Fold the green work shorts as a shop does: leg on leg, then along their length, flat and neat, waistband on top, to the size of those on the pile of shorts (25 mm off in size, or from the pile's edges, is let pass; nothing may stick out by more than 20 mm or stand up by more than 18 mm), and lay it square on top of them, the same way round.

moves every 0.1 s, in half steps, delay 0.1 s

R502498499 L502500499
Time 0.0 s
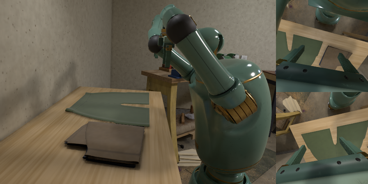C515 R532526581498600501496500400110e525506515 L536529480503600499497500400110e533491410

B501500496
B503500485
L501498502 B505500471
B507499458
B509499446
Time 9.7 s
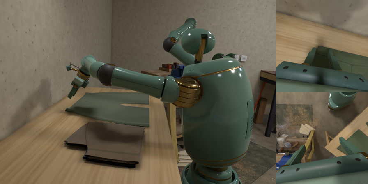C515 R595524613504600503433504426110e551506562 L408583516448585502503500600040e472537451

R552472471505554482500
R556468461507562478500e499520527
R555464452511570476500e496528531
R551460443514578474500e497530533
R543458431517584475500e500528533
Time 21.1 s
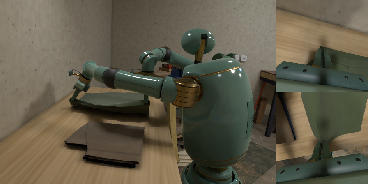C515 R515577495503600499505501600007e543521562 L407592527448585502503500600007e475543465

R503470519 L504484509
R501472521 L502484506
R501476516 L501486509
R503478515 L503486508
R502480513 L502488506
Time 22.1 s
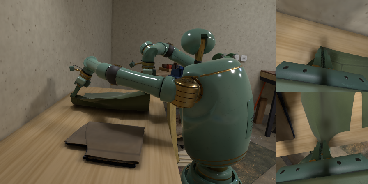C515 R515567502503600499505501600007e548515568 L408586530448585502503500600007e478540469

hold
hold
L502498499
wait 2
L501498497 B501499499
L500498493 B501498500
R501500502 L502498492 B502496500
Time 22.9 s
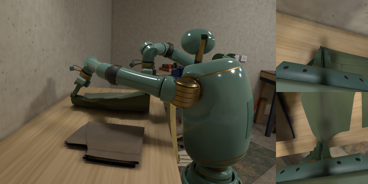C515 R515567503503600499505500600007e548515568 L408586530448585502503500600007e478540470

L501498487 B503495500
L500498486 B503494500
L498500482 B504493500
L500498478 B505491500
L500498478 B506490500
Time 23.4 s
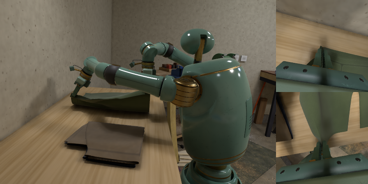C515 R515567506504600499505500600007e548515571 L408586530448585502503500600007e476540468

L501498476 B506489500
L500498474 B506489500
L499498469 B507488500
L499498469 B507487500
L499500469 B508486500
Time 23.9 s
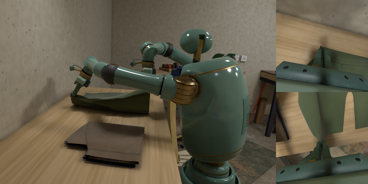C515 R515567513503600499505500600007e548515578 L408586530448585502503500600007e474539467

L500498467 B508486500
L499498465 B508486500
L499498465 B508486500
R502498499 L500498467 B508485500
L500500467 B508485500
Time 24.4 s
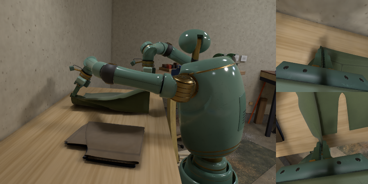C515 R516567522503600499505501600007e549515587 L408586530448585502503500600007e472538466

L499498469 B508486500
L498498468 B508487500
L499498469 B507487500
L500498471 B507487500
L501498473 B507488501
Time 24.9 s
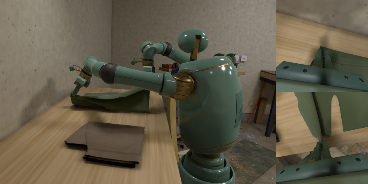C515 R516567530504600499505501600007e549515596 L407586530448585502503500600007e472538466

L498498475 B506490500
L498498475 B505490500
L500498478 B505491500
L502498484 B505492500
L499498484 B504494500
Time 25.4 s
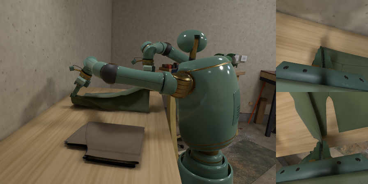C515 R517567536504600499505501600007e550515602 L408586530448585502503500600007e473538466

L501498487 B503495500
L501498490 B502496500
L501498494 B501497500
hold
hold
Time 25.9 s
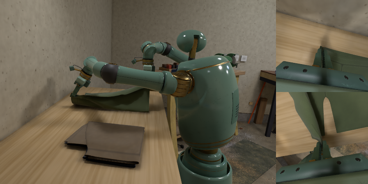C515 R517567540503600499505501600007e550515605 L408586530448585502503500600007e473538466

hold
hold
hold
hold
hold
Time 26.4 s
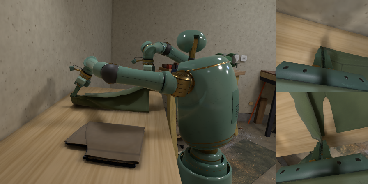C515 R517567540503600499505501600007e550515605 L408586530448585502503500600007e473538466

hold
hold
hold
hold
B501498500
B503494500
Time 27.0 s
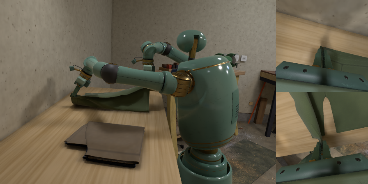C515 R517567540503600499505501600007e550515605 L408586530448585502503500600007e473538466

B506489500
B509484500
B511480500
B513476500
B515473500
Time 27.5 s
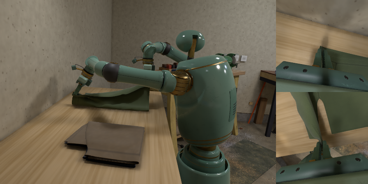C515 R517567549504600499505500600007e550515613 L408586539448585502503500600007e473538474

B516470500
B518468500
B518467500
B519465500
B519465500
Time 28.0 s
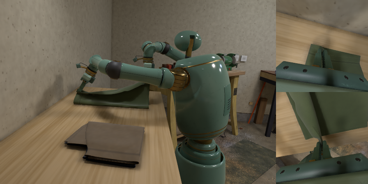C515 R518567568504600499505500600007e551515632 L409586559448585502503500600007e475538493

B519466500
B518467500
B517469500
B516471500
B514475500
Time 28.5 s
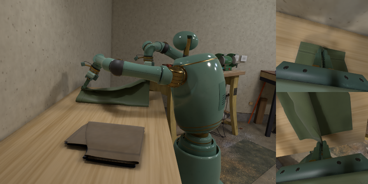C515 R520567589503600499505501600007e552515653 L411586579448585502503500600007e476538514

B512478500
B510482500
B508486500
B505490500
hold
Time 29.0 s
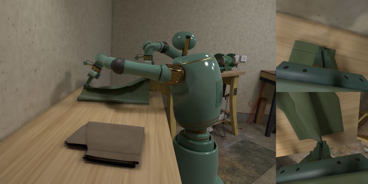C515 R520567601503600499505501600007e553515665 L411586591448585502503500600007e476538526

hold
hold
hold
hold
hold
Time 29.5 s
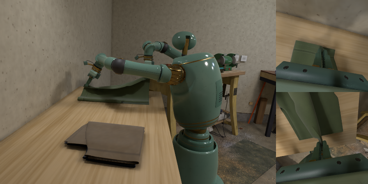C515 R520567601504600499505501600007e553515667 L411586591448585502503500600007e477538528

hold
hold
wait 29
R502492489 L501494494
R502486477497500499500 L501490487497500499500
R501480468496500501500 L501488480496500501500
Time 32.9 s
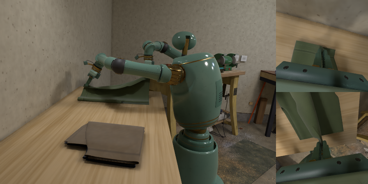C515 R520566600504600499505501600007e553515666 L411586590448585502503500600007e477538527

R500478467496500501500 L500486478496500501500
R499476462496500501500 L500484478496500501500
R499472458494500502500 L501484476494500502500
R499470455494500502500 L499484472494500502500
R500470452494500502500 L499482472493500500500
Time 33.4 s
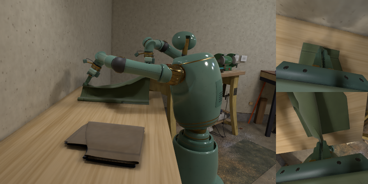C515 R520560591503600495505505600007e552513659 L411583585448585498503504600007e477536524

R499470451494500502500 L500480471
R499468451493500500500 L499480469494500502500
R499468451493500500500 L499480469493500500500
R499468451494500502500 L500482471493500500500
R499470455494500502500 L500480474494498502500
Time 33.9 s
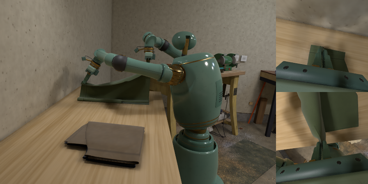C515 R519551576503599489505511599007e551510648 L411577576448585493503511599007e479533520

R500472457494500502500 L500482474496498501500
R500474460494500502500 L499484477496500501500
R500476464494500502500 L500486478494500499500
R501478468 L501488483496500501500
R501482476496500501500 L500488486496500501500
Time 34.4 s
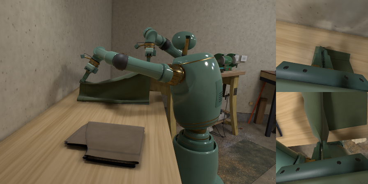C515 R519544566502599484504516599007e551507639 L410573570448584488503515599007e480531517

R502490484
hold
hold
L502498499
hold
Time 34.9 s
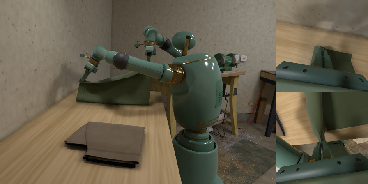C515 R519543563502598482504518598007e552507636 L410572569448584487503517599007e480530516

hold
hold
R501500502 L501500502
R502504506498500501500 L501502504
R502508513497500499500 L501504509498500501500
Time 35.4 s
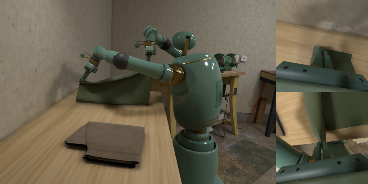C515 R519543563502598482504518598007e552507636 L410573569448584487503517599007e480530516

R503510519496500501500 L502506511
R503514522496500501500 L500506512496500501500
R502516525496500501500 L502506513
R503518527494500499500 L503508515496500501500
R504518528494500499500 L501510516
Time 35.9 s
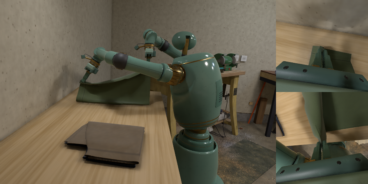C515 R519547569501598478504522597007e550510644 L410575572448584485502519598007e479530520

R504520531496500501500 L502510518496502501500
R504522531494500502500 L502510518496502501500
R504524531493500500500 L502512518494500502500
R503526534493500500500 L500514519494500502500
R503528534493500500500 L500512519496500501500
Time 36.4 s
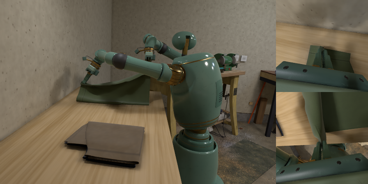C515 R519553578501596472504528596007e549516657 L410578577447583481503524597007e478531525

R505528530493500500500 L501512516496500501500
R504526528493500500500 L503512515494500502500
R505526530493500500500 L502512513494500502500
R505528530493500500500 L501512516494500502500
R503526527494500499500 L502512513494500499500
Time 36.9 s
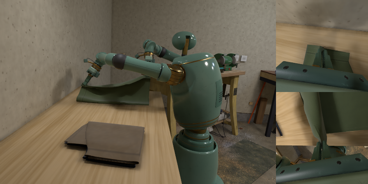C515 R520561586501594465504535594007e550525669 L410582581447581477503529596007e477532532

R502524525494500499500 L502512513494500499500
R504522524494500502500 L500510512496500501500
R505522523494500502500 L500508512494500502500
R503520519494500499500 L501508509
R502518518 L503508508496500501500
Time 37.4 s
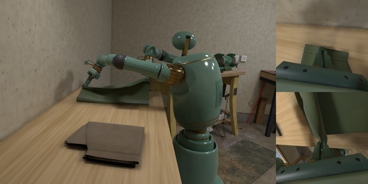C515 R520568593501591460504540591007e553532679 L410586585447580472503534594007e477534538

R503516515497500499500 L502506506
R502512513496500501500 L502504506
R501508509 L502502506498502501500
R501502502 L501500502
hold
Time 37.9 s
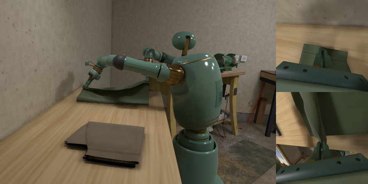C515 R520572597501590457505543590007e555537683 L410587587446579471503537593007e477534541

hold
hold
hold
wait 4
R502502503 L501500502
R503506508498498501500 L501502504498500501500
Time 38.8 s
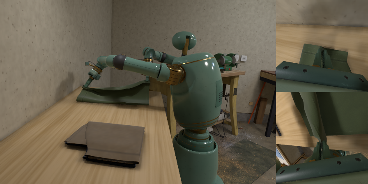C515 R520572597501590457505543590007e555537683 L410587586446579471503537593007e477534541

R503508512 L502502506497500499500
R503508515496500501500 L502502506
R503510515 L501504509498500501500
R503510515497500499500 L502504511497500502500
R502512518496500501500 L501504509496500501500
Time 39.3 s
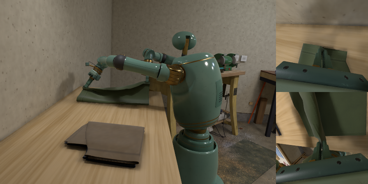C515 R521574600501589455504545589007e557540686 L410589588447579469503538592007e477535544

R503514519496500501500 L501506509
R504514521496500501500 L502506511497500499500
R504514521496500501500 L500506512496500501500
R504514521496500501500 L500506512
R503514519496500501500 L500506512497500502500
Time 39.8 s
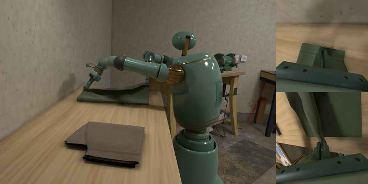C515 R521578605500587451504549587007e561544692 L410591591447578466503541591007e478537549

R502512518496500498500 L501504509
R503512519497500499500 L502506511497500499500
R502512518496500501500 L501506509496500501500
R504512517496500501500 L502504511496500501500
R503510515 L501502509
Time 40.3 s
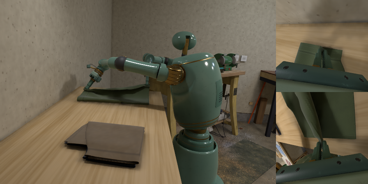C515 R522582611501585448504552585007e566549696 L410593594447576464502544590007e478538554

R502508513497500499500 L500502507498500501500
R500506512497500499500 L502502506498500501500
R502506511 L502502506
R503502505498500501500
R503500501
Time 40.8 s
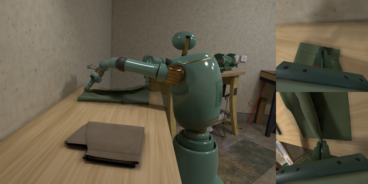C515 R522584614501584446504554584007e569551699 L411594596447576462502546589007e479539557

hold
hold
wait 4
R501502502 L500502500498500501500
R502508506497500499500 L500504500
R501512509 L501506502497500499500
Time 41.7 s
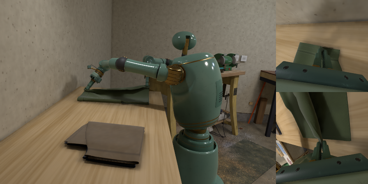C515 R522585615500583445504555583007e569552699 L410594596446575462502546589007e479540558

R501514509497500499500 L501506502
R502516511497500499500 L501506502
R502518511497500499500 L499508503498502501500
R502520511496500501500 L501508504496502501500
R502520511496500501500 L501508502
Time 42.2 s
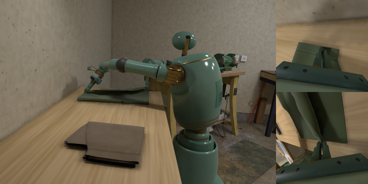C515 R522590618501582442504558582007e572555701 L410597597446575460503548588007e480541560

R502520511497500499500 L501508502498500501500
R503520508497500499500 L501508502498500501500
R503518508497500499500 L501508502497500499500
R503518508497500499500 L501508502
R503514505497500499500 L499506503498500501500
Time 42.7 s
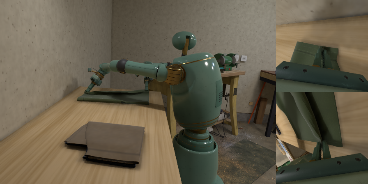C515 R522596621501580440504560580007e575560703 L411599598447574458503550586007e480543562

R502510503 L501504502
R501506502498500501500
hold
L500500500
hold
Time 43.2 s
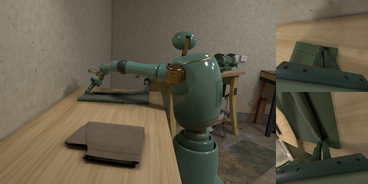C515 R522598621501579438504562579007e577562703 L411600598446573458502551586006e481544563

hold
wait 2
R501498502500498500509 L501496502500500500509
R503496505500500500519 L501494504500500500520
R503494508 L500494507
R501494509500500500510 L501494509500500500510
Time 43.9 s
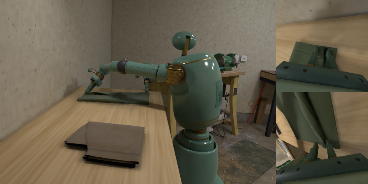C515 R522598622501579438504562579026e577562704 L411600599447573458502551586026e481544564

R501494509 L502494511
R500496512 L502494511
R502496513 L502496513
R501496516 L501496516
R501496521 L501496521
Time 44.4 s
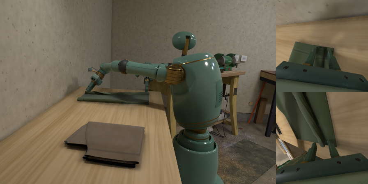C515 R522597625501579438504562579036e579561705 L411599601447573458502551586036e483545568

R503496522 L503494522
R503496522 L503494522
R501492521 L503492522
R500486519 L501486521
R501482516 L502480518
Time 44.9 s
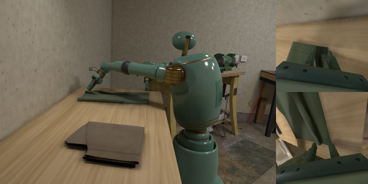C515 R522595631501579438504562578036e582560707 L411598608447574458502551586036e487548576

R501486509 L502484511
hold
hold
R503498501
hold
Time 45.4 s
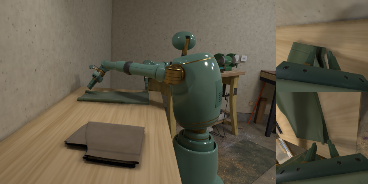C515 R522593633501579438504562579036e583558707 L411596610447574458502551586036e490548581

hold
hold
L504494499
hold
hold
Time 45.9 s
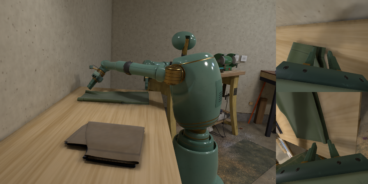C515 R522593633501579438504562579036e583558707 L411596610447574458502551586036e490548581

hold
R497494499503504498500 L510490493498504497500
R492488498507510496500 L518486488498508494500
R488486496508512495500 L521484484499510491500
R483486497510512493500 L520486480500512488500
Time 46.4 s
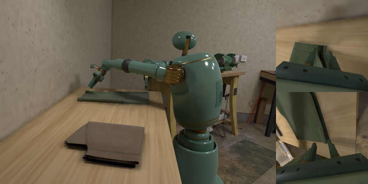C515 R521591633500580441509559580036e582557707 L413593609447575459507552585036e487544576

R483486499511512491500 L523484480498512487500
R483482497511514491500 L527482480497512485500
R481480496512516492500 L528480477497512485500
R479480497513516491506 L529480474499514484506
R478480495512518490500 L530480473498516482500
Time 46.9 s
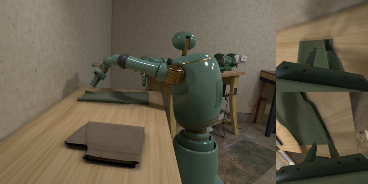C515 R515587633500586449524549584036e575551704 L420589604452580464524551582036e481535562

R478482495514518488512 L533480474498516482507
R476482496514520488500 L534480475498516482500
R474482493515522490507 L535480473498518482507
R473482491513522491500 L537482469500518481500
R471484493512524490500 L539484468499520479500
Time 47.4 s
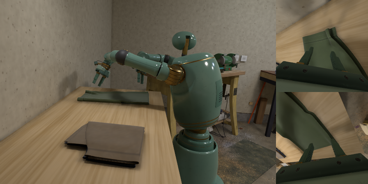C515 R508583631501592461544535582056e567543697 L429585597460587470545547576056e479528549

R471486493514526488500 L540486467499522479500
R470488491515528490500 L540488467501522480500
R469492489513530491500 L540490467501522480500
R468494487512530492500 L541494468501524480500
R469496489512530492500 L541498468502526482500
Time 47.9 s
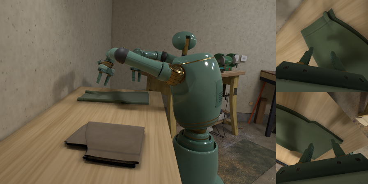C515 R499580629501596472568520571056e559536688 L440582588471593477568537564056e480524534

R469498489510530493500 L540500467505526482500
R468502487510532493500 L541502468505526482500
R468504487511532495500 L540504469503526483500
R469506489509532496500 L539506472503526483500
R472508490509530496500 L537510473505524485500
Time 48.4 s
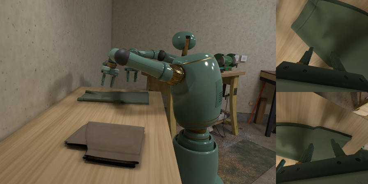C515 R490580625501598481587509549056e552533676 L451583580481597487586523545056e481525518

R475512490509528496500 L539512475506524487500
R473514489508528497500 L537512476504526488500
R476514489509528499500 L535514477504524488500
R478516493509526499500 L535516480505524490500
R478516493507524500500 L533516481505522492500
